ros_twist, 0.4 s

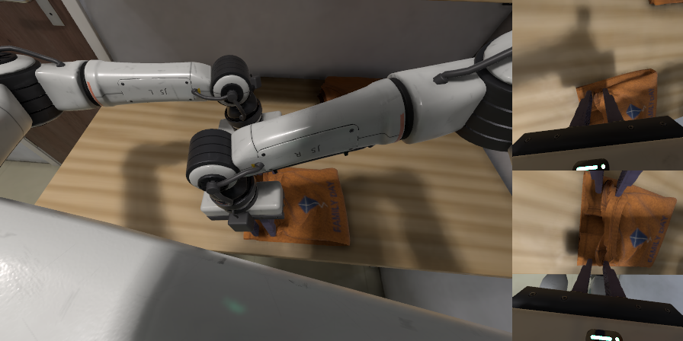R 285 38 820, 4 -26 -96, 16 -95 26, 26. L 441 66 819, 5 -26 -96, 16 -95 26, 26. Base. Head 14 57. Camera 138 17 1287, 52 13 -84, 25 -97 0

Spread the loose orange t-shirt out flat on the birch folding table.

right_twist: {linear: {x: 0.002, y: 0.010, z: 0.058}, angular: {x: 0.06, y: 0.02, z: 0.00}}
right_gripper: {position: 0.026}
left_twist: {linear: {x: -0.003, y: 0.009, z: 0.059}, angular: {x: 0.06, y: 0.01, z: 0.00}}
left_gripper: {position: 0.026}
cmd_vel: {linear: {x: 0.000, y: 0.000}, angular: {z: 0.000}}
head: {pan: 0.00, tilt: 0.00}
